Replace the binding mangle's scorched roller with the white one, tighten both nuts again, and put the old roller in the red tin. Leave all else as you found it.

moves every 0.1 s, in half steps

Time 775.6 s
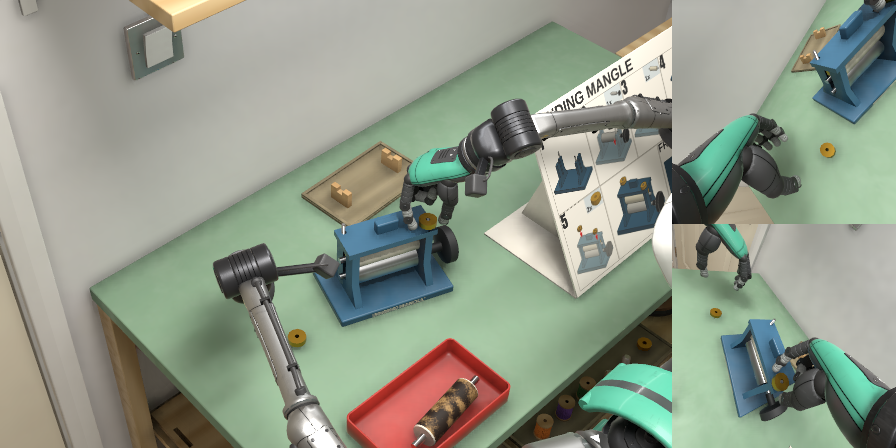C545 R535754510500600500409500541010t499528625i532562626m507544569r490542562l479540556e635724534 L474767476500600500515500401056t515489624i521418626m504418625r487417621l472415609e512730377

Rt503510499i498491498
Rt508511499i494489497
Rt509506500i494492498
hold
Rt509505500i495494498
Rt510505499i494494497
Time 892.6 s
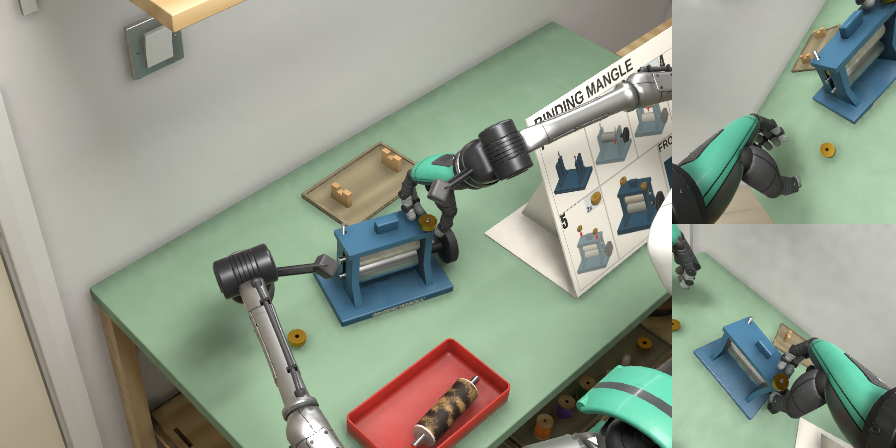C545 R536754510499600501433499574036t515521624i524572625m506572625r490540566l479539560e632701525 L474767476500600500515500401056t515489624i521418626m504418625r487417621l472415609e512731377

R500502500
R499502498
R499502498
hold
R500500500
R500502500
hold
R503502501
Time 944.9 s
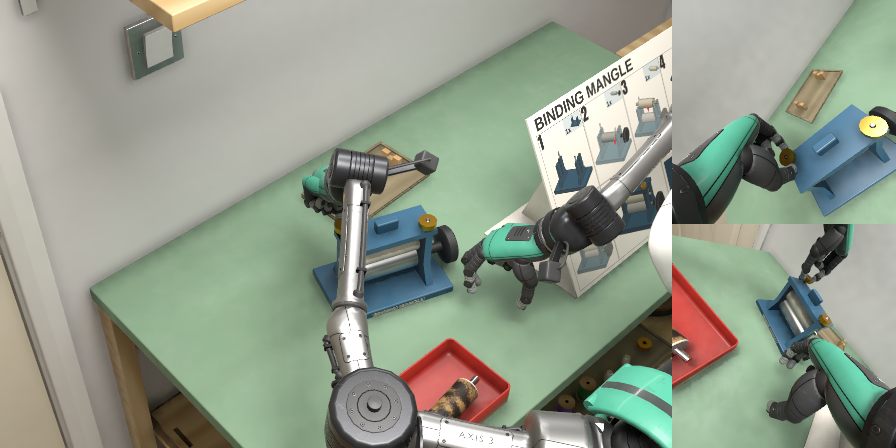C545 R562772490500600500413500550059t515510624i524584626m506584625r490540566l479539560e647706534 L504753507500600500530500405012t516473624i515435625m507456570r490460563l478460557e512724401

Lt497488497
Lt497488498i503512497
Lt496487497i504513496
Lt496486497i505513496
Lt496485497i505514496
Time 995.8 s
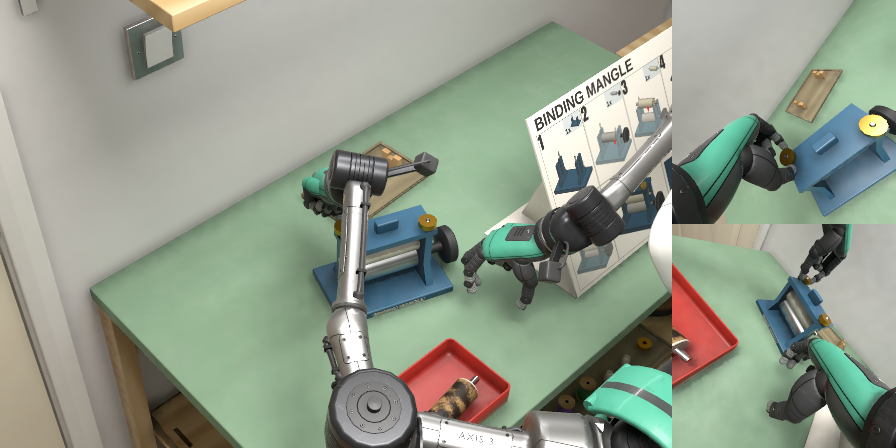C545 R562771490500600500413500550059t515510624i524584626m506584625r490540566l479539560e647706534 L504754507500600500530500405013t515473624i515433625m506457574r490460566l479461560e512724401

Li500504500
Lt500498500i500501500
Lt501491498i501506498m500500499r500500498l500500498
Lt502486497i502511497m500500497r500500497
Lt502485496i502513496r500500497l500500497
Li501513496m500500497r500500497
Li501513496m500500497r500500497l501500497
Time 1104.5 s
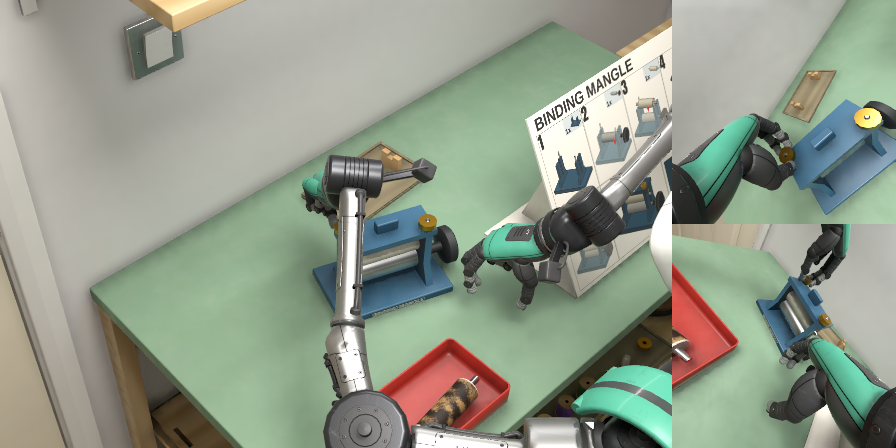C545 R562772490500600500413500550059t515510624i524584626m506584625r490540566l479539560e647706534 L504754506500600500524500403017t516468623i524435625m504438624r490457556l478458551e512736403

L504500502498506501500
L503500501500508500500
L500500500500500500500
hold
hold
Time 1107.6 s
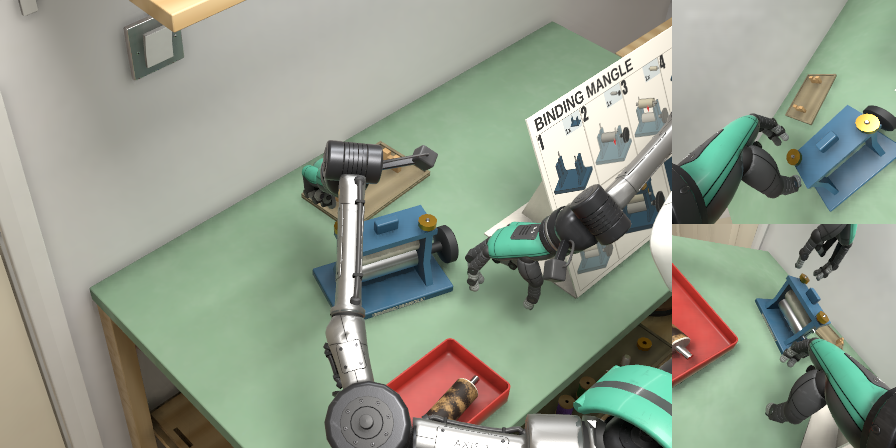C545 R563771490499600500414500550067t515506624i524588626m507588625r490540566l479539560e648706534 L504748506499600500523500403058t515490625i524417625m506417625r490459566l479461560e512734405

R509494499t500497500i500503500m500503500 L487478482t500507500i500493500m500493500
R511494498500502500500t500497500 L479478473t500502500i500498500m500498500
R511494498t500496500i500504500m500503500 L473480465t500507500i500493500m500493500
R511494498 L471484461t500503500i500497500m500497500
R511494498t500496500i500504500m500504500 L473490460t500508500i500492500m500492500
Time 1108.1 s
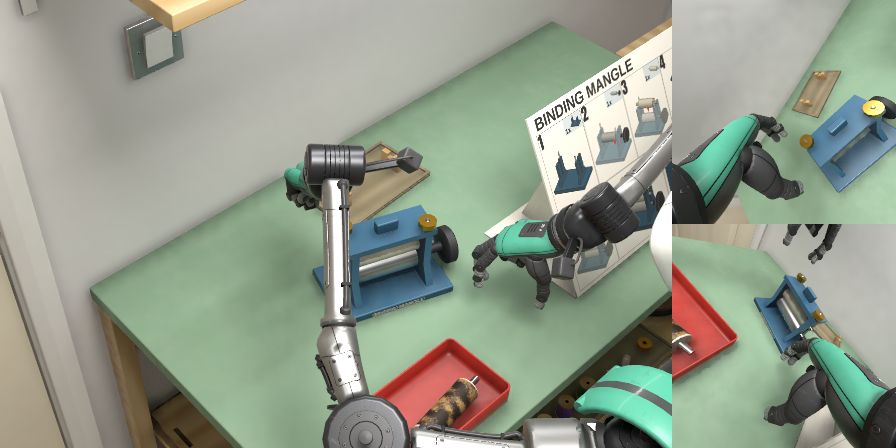C545 R566769490499600500414500551077t515501624i524593626m507592625r490540566l479539560e650705535 L498743498499600500523500403073t515497625i524409625m506409625r490459566l479461560e511732400

R511494498500502500500 L476494461t500503500i500498500m500498500
R512494500t500495500i500504500m500505500 L477496460t500507500i500493500m500493500
R512492500502502499500t500497500m500503500 L478494462t500503500i500497500m500497500
R512492500t500496500i500504500m500505500 L480496463t500506500i500494500m500493500
R511492498499502498500m500503500 L480496463t500503500i500497500m500497500e501494467
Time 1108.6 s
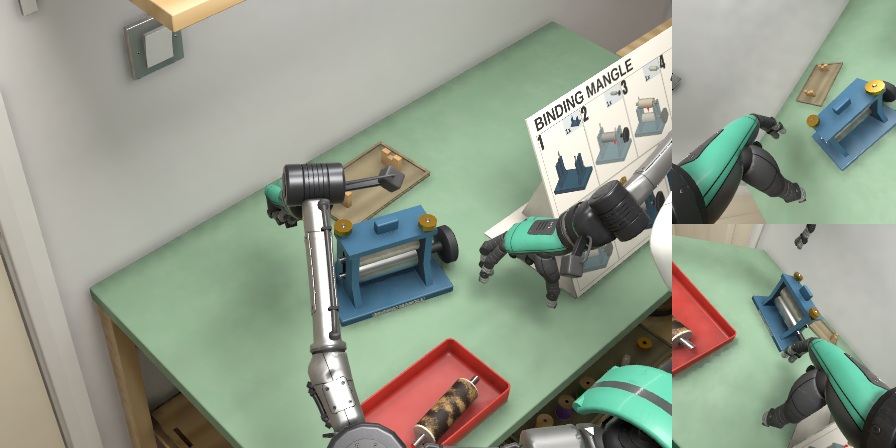C545 R569767490500600500415500552089t515495624i524599626m507599625r490540566l479539560e652704535 L492742488499600500523500403090t515506625i524401625m506401625r490459566l479461560e511733392

R511494498t500496500i500504500m500504500 L480498461t500505499i500495500m500495500
R510494496 L480496461
R510494496t500497499i499503499m500504500 L483498466t500504499i500497500m500496500
R509494499500502500500t500498499 L484498470
R510496501t500497499i500503499m500503500 L485498472t500502499i500499499m500497500
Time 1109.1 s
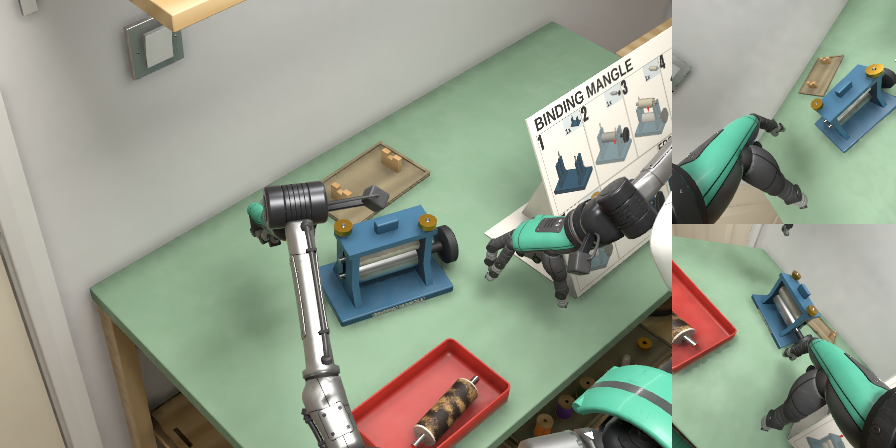C545 R571766489500600499416500554096t515490623i523600626m507604625r490540566l479539560e654704535 L487742478499600500523500403096t515511623i524397625m506396625r490459566l479461560e511732384

R507496500 L487498475i500497499
R506496499t500498500m500502500 L488500477t500501500
R506496499i500503499 L491500482t500501500m500499500
hold
L501498497
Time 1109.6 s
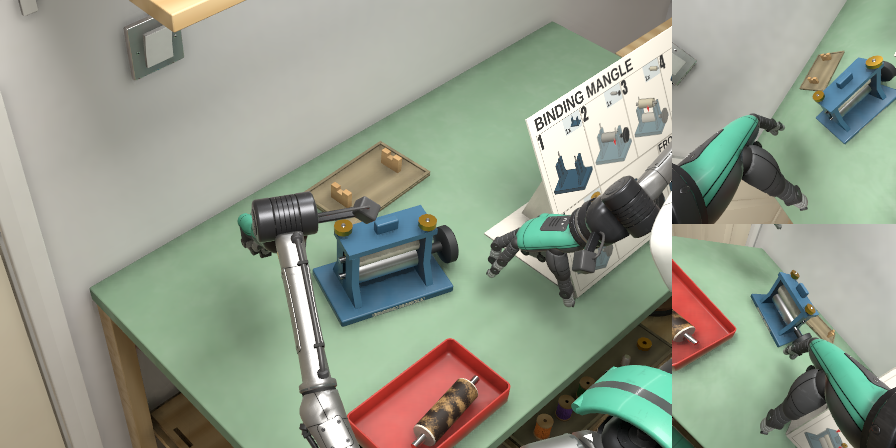C545 R573765489500600500416500554096t515488623i524606624m507606625r490540566l479539560e655703535 L485742474499600500523500403096t515512623i524394624m506394625r490459566l479461560e512733380

hold
hold
hold
hold
hold
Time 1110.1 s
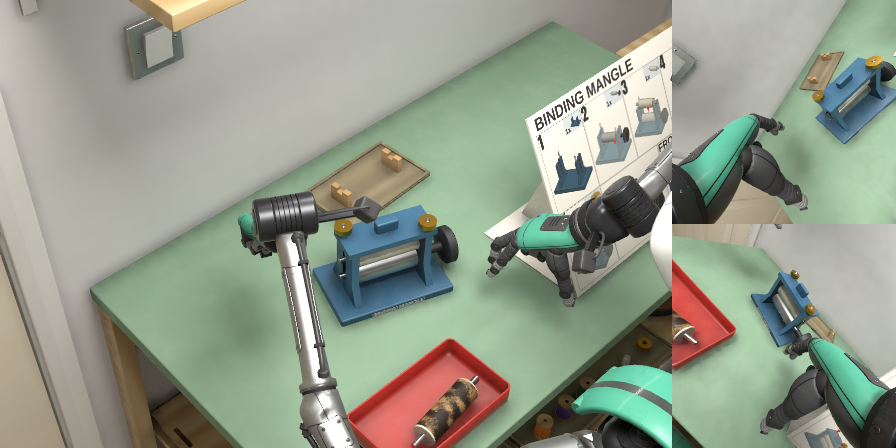C545 R573765489500600500416500554096t515488623i524606624m507606625r490540566l479539560e655703535 L485742474499600500523500403096t515512623i524394624m506394625r490459566l479461560e512733380

hold
hold
hold
hold
hold
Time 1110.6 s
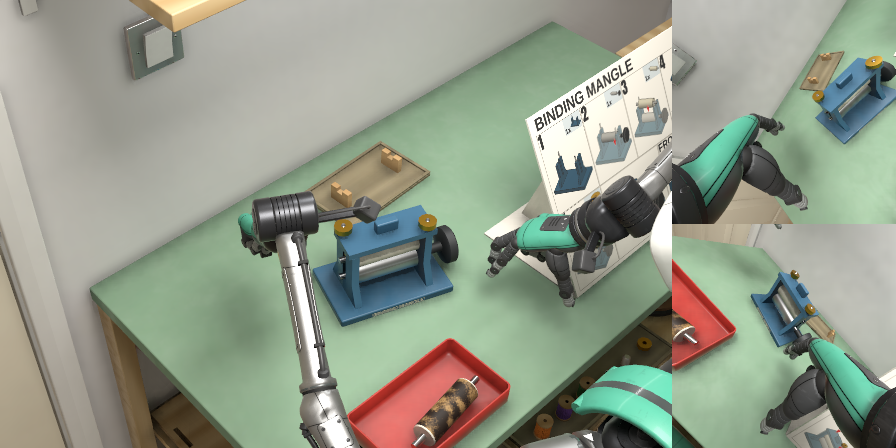C545 R573765489500600500416500554096t515488623i524606624m507606625r490540566l479539560e655703535 L485742474499600500523500403096t515512623i524394624m506394625r490459566l479461560e512733380

done
